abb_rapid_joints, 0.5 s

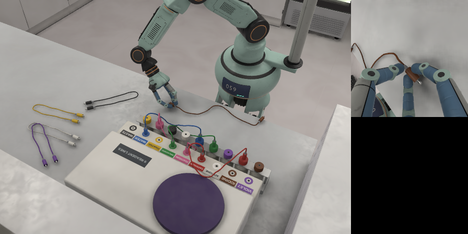R joints 40 42 99 43 68 29, 410 -166 29, 10 67 -73, -10 -73 -68, 14, tips 0 -19 147, 13 5 147, -12 4 148. Torso joints 298. Base. Camera 1360 392 1027, -62 -35 -70, -50 86 1
MoveAbsJ [39.6,41.6,99.1,42.8,68.2,29.2], vmax, fine, tool0;
g_MoveTo 14.2;
Set_thumb [0.0,-19.2,146.7];
Set_index [13.2,4.6,147.1];
Set_middle [-11.7,3.7,147.9];
Set_torso [298.2];
Set_base [0.0,0.0,0.0];

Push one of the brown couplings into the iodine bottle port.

MoveAbsJ [39.6,43.3,96.1,42.5,69.1,30.2], vmax, fine, tool0;
g_MoveTo 0.0;
Set_thumb [0.0,-19.1,146.7];
Set_index [2.8,3.1,142.7];
Set_middle [-1.4,2.5,143.7];
Set_base [0.1,0.0,0.0];
